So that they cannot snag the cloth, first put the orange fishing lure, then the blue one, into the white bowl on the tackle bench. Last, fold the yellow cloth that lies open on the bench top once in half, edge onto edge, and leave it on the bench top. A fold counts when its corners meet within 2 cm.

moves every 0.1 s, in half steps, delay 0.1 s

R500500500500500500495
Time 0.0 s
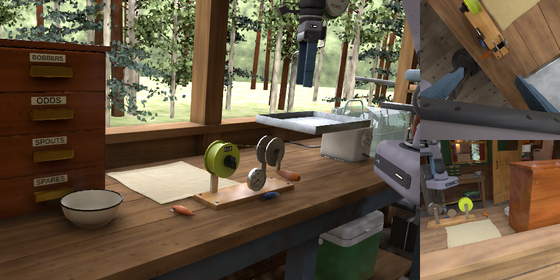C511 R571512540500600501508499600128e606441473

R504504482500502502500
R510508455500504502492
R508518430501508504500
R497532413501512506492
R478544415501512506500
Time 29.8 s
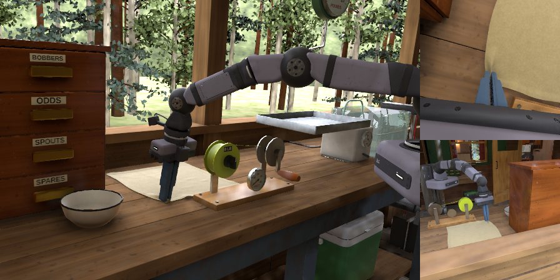C511 R474594512486598512567501574004e550500477

R503460552
R504454554502500502500
R505460559503504503500
R506464563503510507500
R508472565500520510500
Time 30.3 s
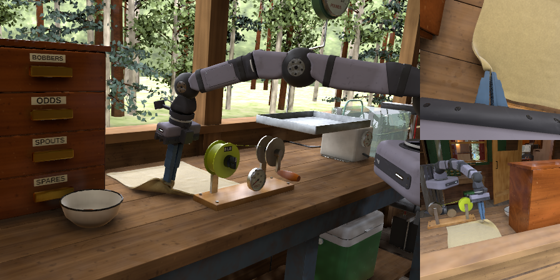C511 R476584527484598514569501572004e553500482

R509474570501528513500
R509480570501530515500
R510486572503530515500
R510492574503532515500
R511500570503532515500
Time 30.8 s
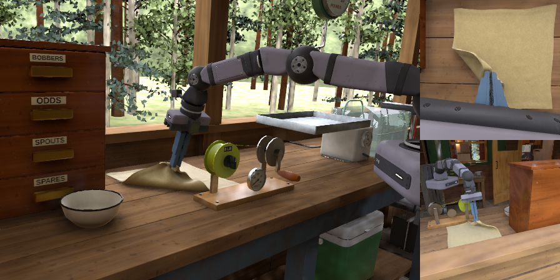C511 R478578546476595520585510552004e557498489

R511510570502530517500
R511516570502528519500
R512522566501528521500
R512528564503528521500
R515530561505530522500
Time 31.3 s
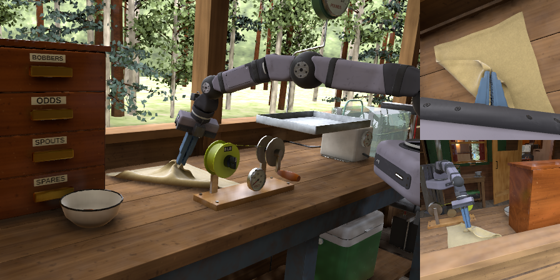C511 R482582565467590529593525527004e561501496

R522530554504532519500
R538520531493536505500
R552510504479538491500
R559504483474536486500
R564502470473534486500
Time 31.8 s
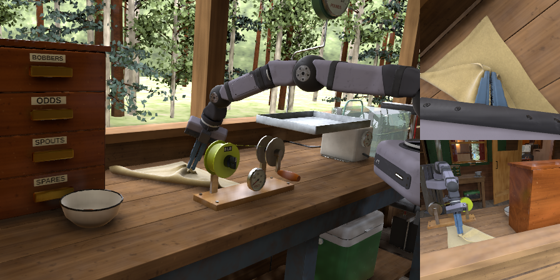C511 R492588573473591533595531493004e564503500

R561498465473534486500
R556502460473530486500
R548504460476526486500
R542502460483524486500
R538502459485522484500
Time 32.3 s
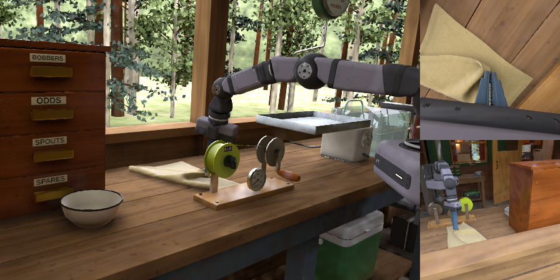C511 R507589564492599515591514461004e565502501

R534504459485520484500
R532506458485520486500
R532506458487520487500
R529504464488518489500
R521502472490514491500
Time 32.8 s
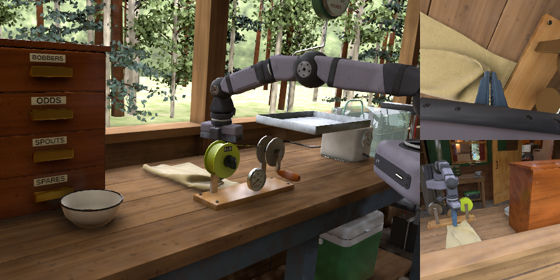C511 R516590553506600503582496443004e565501500

R512502484493508494500
hold
hold
hold
R508486502
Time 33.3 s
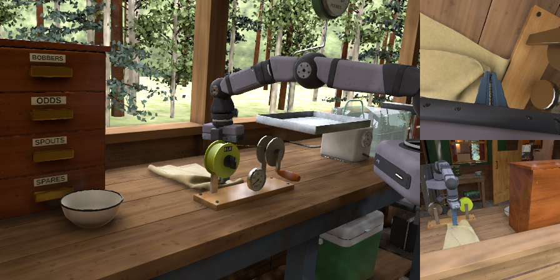C511 R518590550509600498579492439004e565501500

R514474503
R522476503
R528488502
R526496502
R522502501
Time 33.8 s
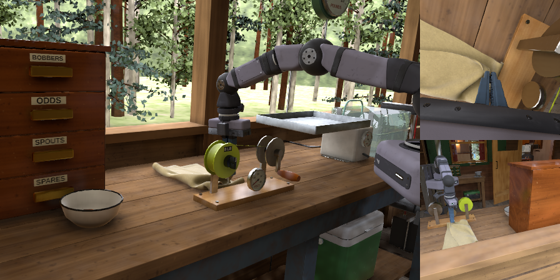C511 R523586550509600498579492439004e567493500

R514504501
hold
hold
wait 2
R500500498500500500518
hold
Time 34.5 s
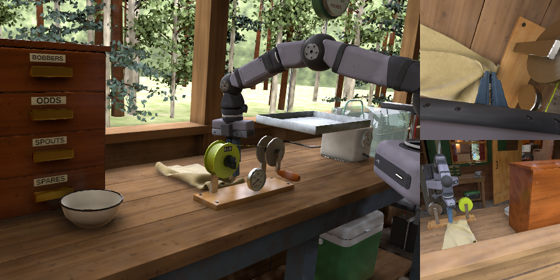C511 R525586551509600498579491439004e568490500

hold
hold
R500496502500498500500
R495476505500488500500
R488454508500474500500
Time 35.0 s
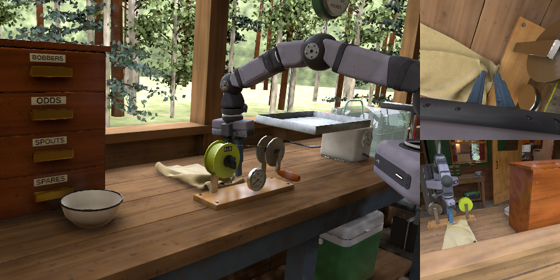C511 R525585551510600498580491441022e568490500

R479450503500460502500
R470462495500448502500
R467478490499442504500
R466490488497442505500
R466498486497444505500
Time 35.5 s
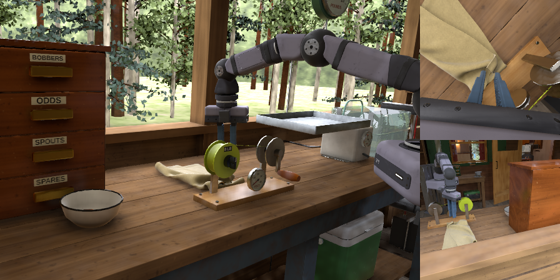C511 R518575550507600502598493482022e567487498

R465504482499442504500
R464508479499442504500
R464508479497442503500
R466510480495442505500
R470514481495442505500
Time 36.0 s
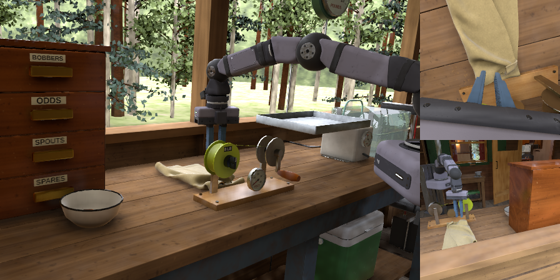C511 R508576545502600502593497536022e564490495

R475522484495448503500
R479530485498454502500
R487538487500464502500
R495538493500476500500
R500524498500488500500
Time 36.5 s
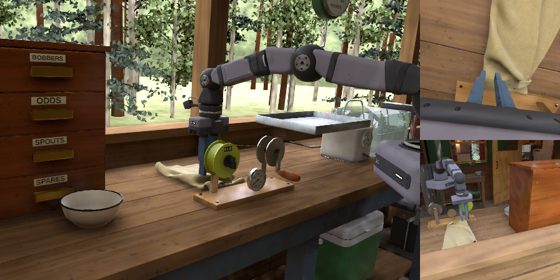C511 R503584541500600500570500572022e561497495

hold
hold
hold
hold
R500504500
R500508500
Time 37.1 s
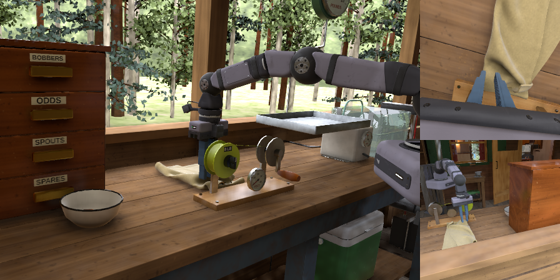C511 R503586541500600500567500574022e561498495

R498510498
R498510498
R498512498
R500512500
R498510500
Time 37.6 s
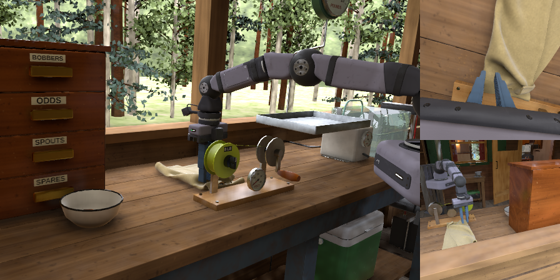C511 R503589540500600500567500574022e560500495

R498510500
R498510500
R498510500
R498510498
R498510498
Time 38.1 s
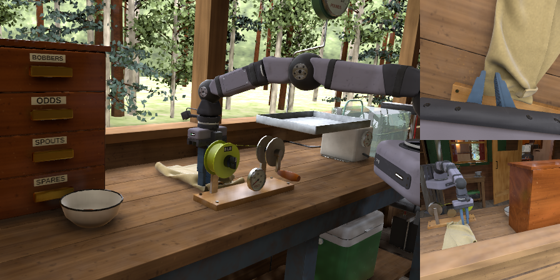C511 R502592540500600500567500574022e560502495

R500510500
R500510500
R500510500
R500512500
R500514500
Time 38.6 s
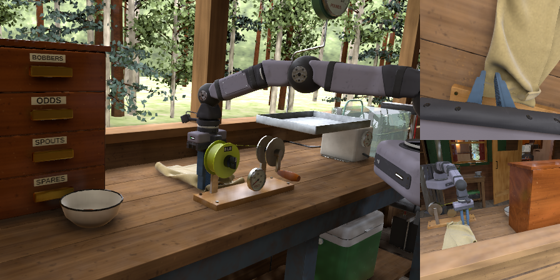C511 R502594540500600500567500574022e560504495

R500498500
R500498500
hold
hold
hold
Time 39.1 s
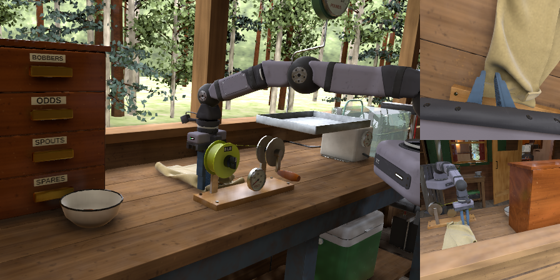C511 R502594540500600500567500574022e560504495

hold
hold
R500504500502500500500
hold
hold
R500504500500500500495
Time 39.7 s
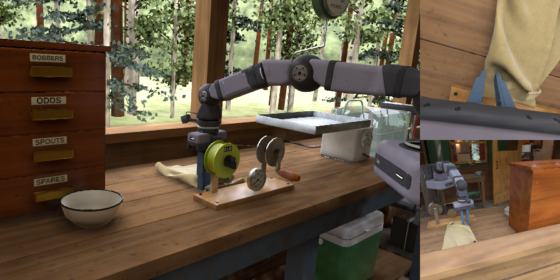C511 R502594540500600501567500574022e560503495

R497504497
R495504495500500500491
R494504492
R494504492498500500495
R494504492
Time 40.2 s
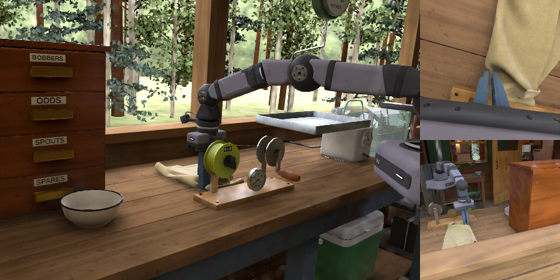C511 R501594539500600501567499574009e559503494

R495504493
hold
hold
R498506498
hold
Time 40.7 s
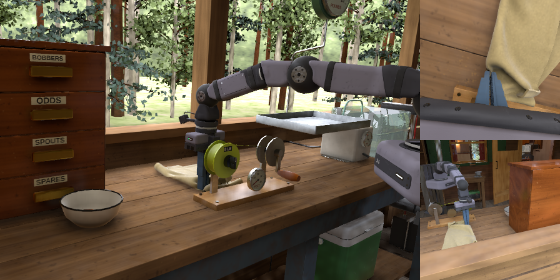C511 R501594539500600500567500574004e559504494

hold
hold
R486490499501510504500
R471480500504520509500
R463476502504526511500
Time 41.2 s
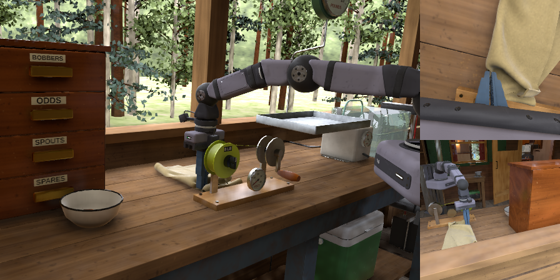C511 R499593539498600501571501570004e559503494

R463480508503530513500
R461488518503536515500
R456492523502544519500
R456496523503546521500
R456496521505546522500
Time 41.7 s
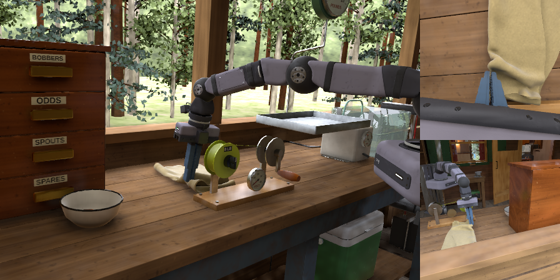C511 R488589542485599507590511542004e558504493

R458498513506540520500
R458500505504532517500
R453504498502524517500
R450506493502518519500
R447506488503516521500
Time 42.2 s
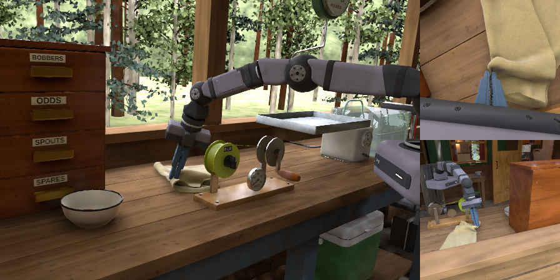C511 R476589544472594517596526513004e557503491

R449504482504516519500
R452504475503510515500
R454506469501504513500
R457504465500498510500
R461502462500496508500
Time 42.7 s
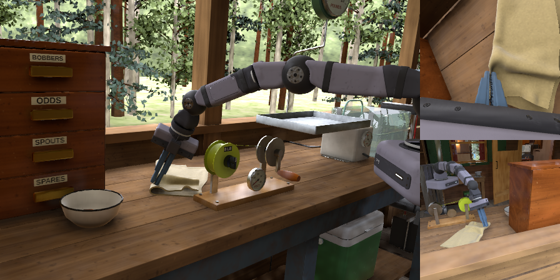C511 R462591537460589522592540505004e554504486

R467502466501496506500
R474502469501496504500
R485500484
hold
hold
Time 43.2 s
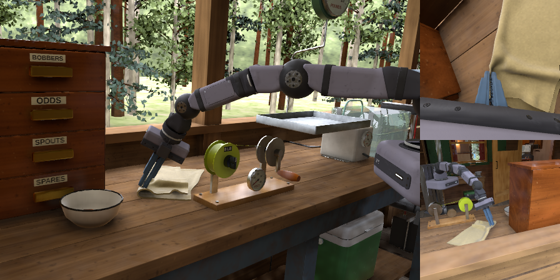C511 R456591530456587521590543508004e552506482

hold
R488500489501502504500
R474500478503504507500
R469500472503506507500
R471500475502506509500
R473502473502504509500
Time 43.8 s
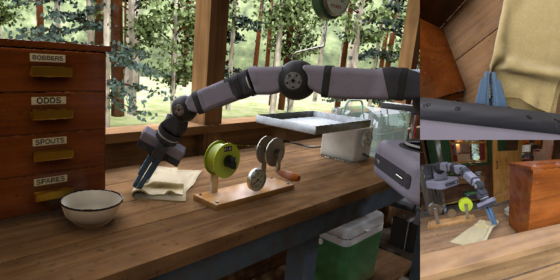C511 R451591526453585523588547506004e551507480

R475502476502504509500
R477504476503504507500
R480504481503504507500
R489502487
hold
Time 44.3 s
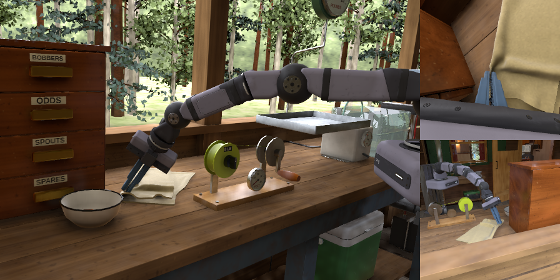C511 R445591520448581527585553504004e549509475

hold
hold
R500500500500500500516
hold
R502504500
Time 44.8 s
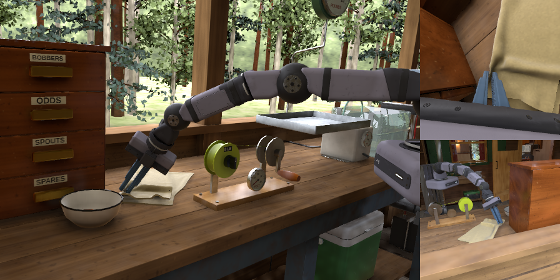C511 R444591519448581528584554504020e549508475

hold
R506490499
R518468494
R528454492499492496503
R535458492498478489500
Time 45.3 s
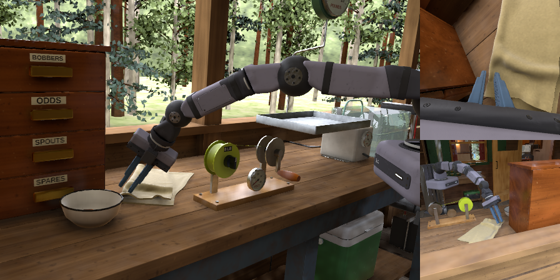C511 R446588519448581528585553504020e549502474

R536474496498464481500
R531486497499454477500
R530492496499448475500
R534496495502444474500
R538500496505446477500
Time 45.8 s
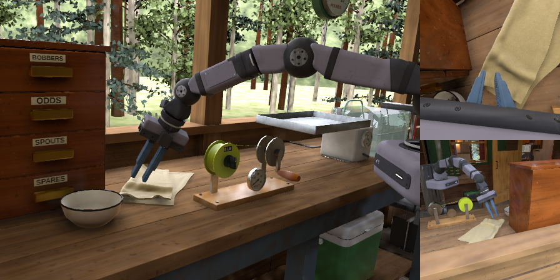C511 R455581517456589510586538534023e552495479

R538502496509446477500
R538500496513446478500
R538500496515446481500
R536502494516446483500
R532506493518448484500
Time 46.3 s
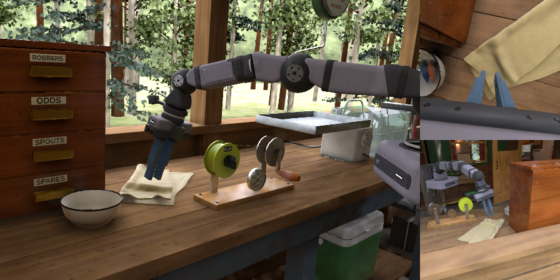C511 R465581516474596501562516576023e552503482

R528514496518456486500
R523524497512470491500
R517530498505484497500
R511534498
R504528501
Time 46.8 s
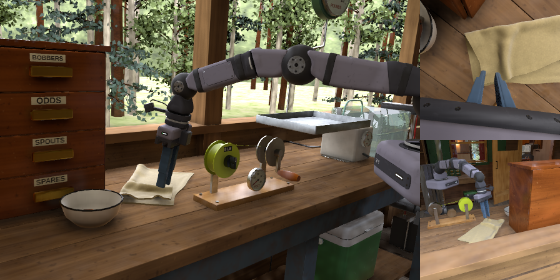C511 R472586515482598506533500594023e552498480

R500516500
hold
hold
R500500500502500500500
R500504500
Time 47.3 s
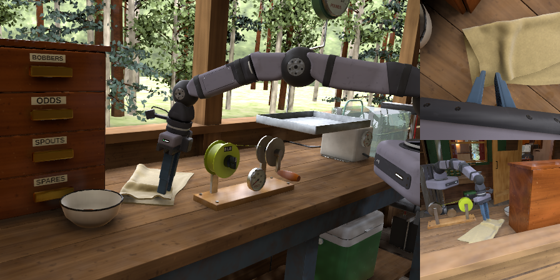C511 R473590515482598506533501594023e552499480

R502506498
R504508499
R502508498
R502508498
R502508498
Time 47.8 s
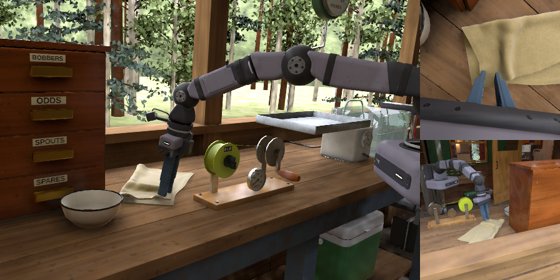C511 R473592515482598506533500594023e552499480

R500508500
R500510500
R500512500
R500512500
R500514500
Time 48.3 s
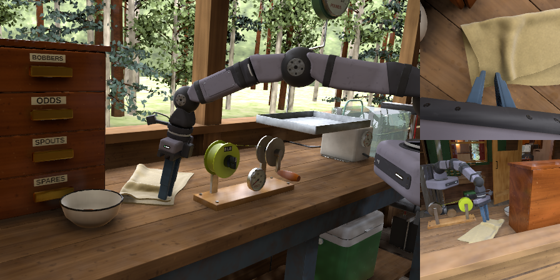C511 R474594515482598506533500594023e552500480

R500500500
hold
hold
hold
hold
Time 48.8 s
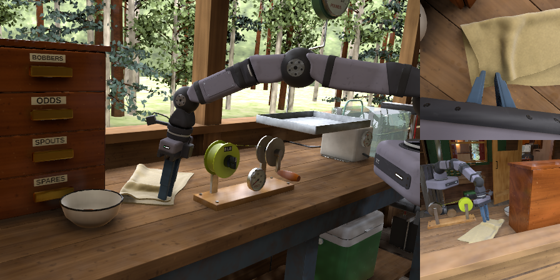C511 R473594515482598506533500594023e552500480

hold
hold
R500504500
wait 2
R502504500500500500494
R503504505
R503504507500500500490
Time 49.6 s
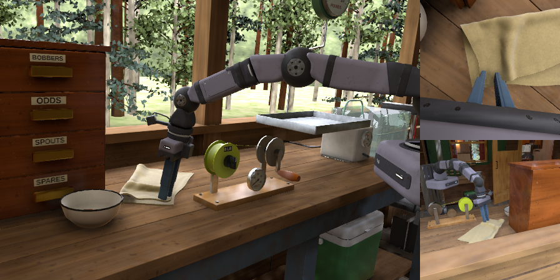C511 R474594515482598506533500594017e552500480

R502504509
R502504509500500498494
R504504509500500498494
hold
hold
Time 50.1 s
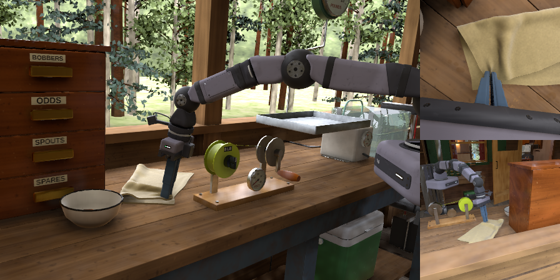C511 R474594517482598506533500594005e552501481

hold
hold
R503482497
R506464491
R506462481
R509472469
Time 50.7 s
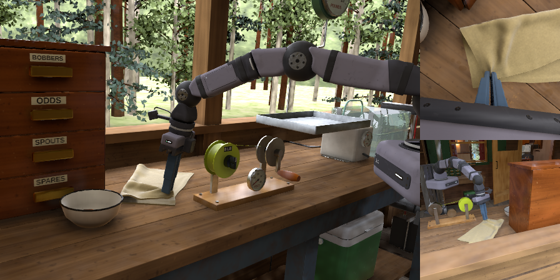C511 R475589515482598507533500594004e552496480

R507488461
R504502458500502500500
R501510459
R497510460500502500500
R494510462500504500500
